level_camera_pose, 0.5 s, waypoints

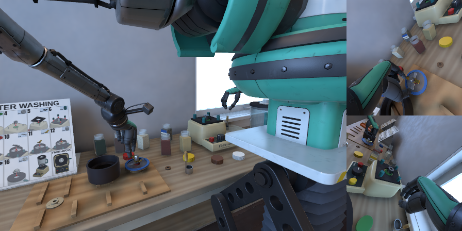R 305 193 942, -26 96 2, -96 -26 6, 10, tips 15 35 124, 21 59 125, 4 60 125, -12 60 122, -27 62 109. L -158 262 558, 0 100 -1, -3 -1 -100, 17, tips 15 -24 124, 15 -69 126, 6 -43 74, -10 -41 66, -21 -39 59. Base. Camera 343, -1 24 97, 100 3 0
R576548485474596502404474506010t500500500i500500500m500500500r500500500l500500500 L461566390500600499497499400017t500500500i500500500m500500500r500500500l500500500 B500500500

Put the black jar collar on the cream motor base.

L457565389500600500534500406017i500500499
